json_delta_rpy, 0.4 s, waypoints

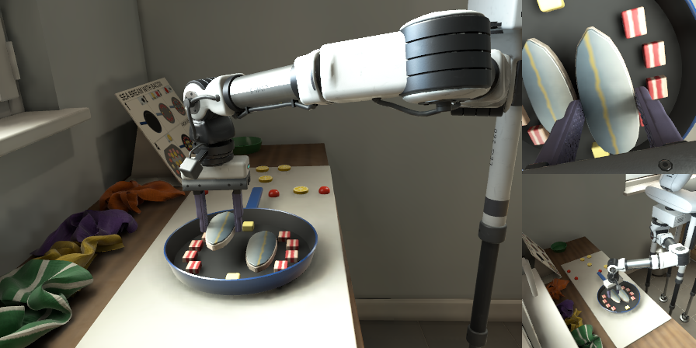R 704 132 73, 0 0 -100, 100 1 0, 51. Base. Camera 538 806 391, 12 -94 -31, -99 -11 -6

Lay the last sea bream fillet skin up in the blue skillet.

{"arm": {"position": {"x": 0.1, "y": 0.2, "z": -31.3}, "rotation": {"roll": 0.0, "pitch": 0.0, "yaw": -1.0}, "grip": 0.44}, "base": {"forward": -0.1, "left": -0.1, "turn_left": 0.0}}
